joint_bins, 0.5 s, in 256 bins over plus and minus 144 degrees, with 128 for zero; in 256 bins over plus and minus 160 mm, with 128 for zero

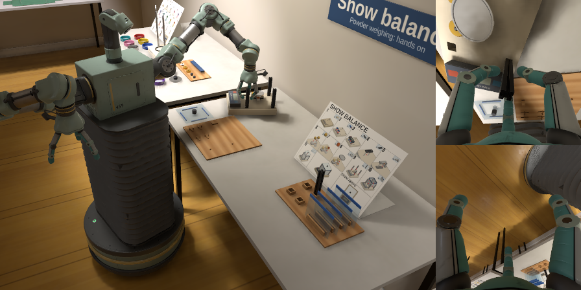R joints 125 67 -94 123 -112 134 100, 339 -328 273, 0 0 -100, 0 100 0, 142, tips 0 -82 147, 71 41 147, -71 41 147. L joints 28 123 -64 105 -84 65 -27, 181 642 104, -2 2 -100, 99 14 -2, 35, tips 0 26 146, 22 -12 146, -22 -13 147. Torso joints 250. Base. Camera 1423 -636 1029, -62 54 -58, 64 76 2

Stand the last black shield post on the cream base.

128 128 128 128 128 128 128 255 128 128 128 128 128 128 128 128 128 126 131 136 128 129 135 128 63 128 128 128 128 128 128 128 128 128 129 128 128 128
